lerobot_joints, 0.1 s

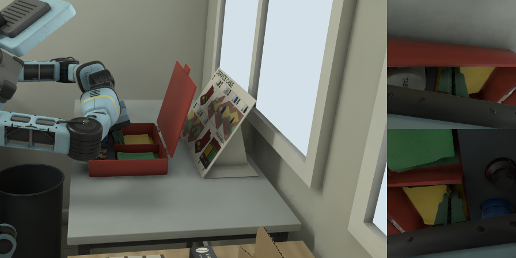R joints 115 15 -81 98 -113 87 171, 542 16 867, 31 14 -94, -95 3 -31, 3. L joints 114 35 -79 109 71 -83 -21, 543 101 868, 30 -17 -94, 95 -4 31, 3. Torso joints 331. Base. Camera 363 -1547 1533, 25 90 -36, 97 -25 7
{"right_j1.pos": 114.6, "right_j2.pos": 15.2, "right_j3.pos": -81.0, "right_j4.pos": 97.9, "right_j5.pos": -113.2, "right_j6.pos": 86.8, "right_j7.pos": 171.2, "right_grip.pos": 3, "left_j1.pos": 113.6, "left_j2.pos": 35.0, "left_j3.pos": -79.3, "left_j4.pos": 109.2, "left_j5.pos": 71.2, "left_j6.pos": -83.1, "left_j7.pos": -20.5, "left_grip.pos": 3, "t1.pos": 330.6, "forward.pos": 0.0, "left.pos": 0.0, "turn_left.pos": 0.0}

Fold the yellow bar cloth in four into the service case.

{"right_j1.pos": 114.6, "right_j2.pos": 15.3, "right_j3.pos": -81.0, "right_j4.pos": 98.2, "right_j5.pos": -113.2, "right_j6.pos": 86.8, "right_j7.pos": 171.4, "right_grip.pos": 16, "left_j1.pos": 113.6, "left_j2.pos": 34.9, "left_j3.pos": -79.3, "left_j4.pos": 109.2, "left_j5.pos": 71.1, "left_j6.pos": -83.3, "left_j7.pos": -19.9, "left_grip.pos": 16, "t1.pos": 330.5, "forward.pos": 0.1, "left.pos": 0.0, "turn_left.pos": 0.0}
